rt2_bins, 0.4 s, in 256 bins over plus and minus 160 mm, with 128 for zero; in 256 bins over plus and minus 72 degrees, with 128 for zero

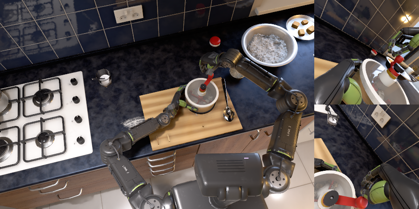R 621 -183 172, 0 0 -100, 91 41 0, 3, tips 16 38 124, 23 56 125, 6 56 125, -10 40 66, -22 39 59. L 551 -103 67, -1 -97 -26, -100 1 0, 96, tips 15 27 114, 21 -117 118, 4 -115 120, -12 -113 118, -28 -106 101. Base. Camera -39 186 1263, 44 -7 -89, -25 -97 -4

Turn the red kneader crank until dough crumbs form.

0 63 101 127 128 128 128 244 128 127 129 128 128 128 128 128 129 128 128 128 128 128 128 128 127 128 128 128 128 0 127 129 128 128 128 128 129 128 128 128 129 128 128 128 128 128 128 128
